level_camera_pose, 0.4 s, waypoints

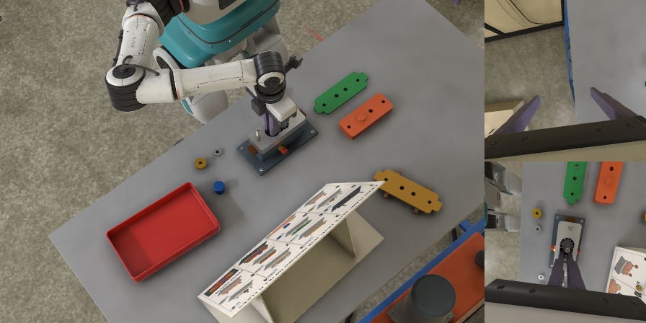R -15 1550 840, 0 100 0, 62 0 -79, 9. L 511 1503 1215, 0 100 0, -76 0 -65, 128. Base. Camera 2562, -5 90 43, 100 6 0
R496887460500600500562500421009 L628876554500600500424500435128 B500500500

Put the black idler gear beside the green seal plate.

R498861461500600500562500421000
